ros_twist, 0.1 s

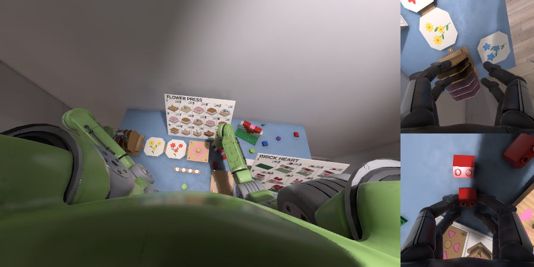R 399 -92 797, 0 0 -100, -52 86 0, 28, tips 18 -21 148, 18 23 147, -18 21 147, -18 -20 147. L 291 474 991, -1 0 -100, -89 45 0, 58, tips 19 37 146, 18 -37 147, -18 -37 147, -18 37 146. Base. Camera 92 8 1666, 41 4 -91, 11 -99 0

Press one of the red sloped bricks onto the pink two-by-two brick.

right_twist: {linear: {x: 0.000, y: 0.000, z: 0.000}, angular: {x: 0.00, y: 0.00, z: 0.00}}
right_gripper: {position: 0.013}
right_thumb: {thumb_x: 0.000, thumb_y: -0.009, thumb_z: -0.014}
right_index: {index_x: 0.000, index_y: 0.057, index_z: -0.014}
right_middle: {middle_x: 0.000, middle_y: 0.051, middle_z: -0.009}
right_ring: {ring_x: 0.000, ring_y: -0.044, ring_z: -0.010}
left_twist: {linear: {x: 0.000, y: 0.000, z: 0.000}, angular: {x: 0.00, y: 0.00, z: 0.00}}
left_gripper: {position: 0.057}
left_thumb: {thumb_x: 0.000, thumb_y: 0.000, thumb_z: 0.000}
left_index: {index_x: 0.000, index_y: 0.000, index_z: 0.000}
left_middle: {middle_x: 0.000, middle_y: 0.000, middle_z: 0.000}
left_ring: {ring_x: 0.000, ring_y: 0.000, ring_z: 0.000}
cmd_vel: {linear: {x: 0.000, y: 0.000}, angular: {z: 0.00}}
